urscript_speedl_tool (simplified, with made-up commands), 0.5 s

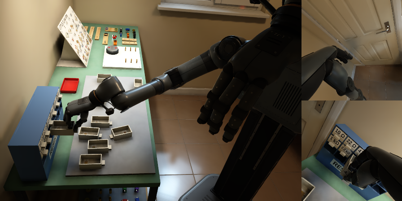R -230 662 661, -22 97 -5, -95 -23 -21, 0, tips 17 41 123, 24 54 124, 6 52 124, -13 42 56. L 160 231 303, 0 100 0, 75 0 66, 96, tips 17 13 122, 29 -106 123, 6 -107 125, -18 -107 121. Camera 812, 6 61 79, 99 -11 0

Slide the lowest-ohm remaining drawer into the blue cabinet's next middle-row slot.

right: speedl(in_tool([-0.005, 0.048, 0.012, -0.05, -0.01, 0.00]), a=5)
right: rq_move(255)
right: set_thumb([0.000, 0.000, 0.000])
right: set_index([0.000, 0.000, 0.000])
right: set_middle([0.000, 0.000, 0.000])
right: set_ring([0.000, 0.000, 0.000])
left: speedl(in_tool([0.000, 0.000, 0.000, 0.00, 0.00, 0.00]), a=5)
left: rq_move(0)
left: set_thumb([0.000, 0.000, 0.000])
left: set_index([0.000, 0.000, 0.000])
left: set_middle([0.000, 0.000, 0.000])
left: set_ring([0.000, 0.000, 0.000])
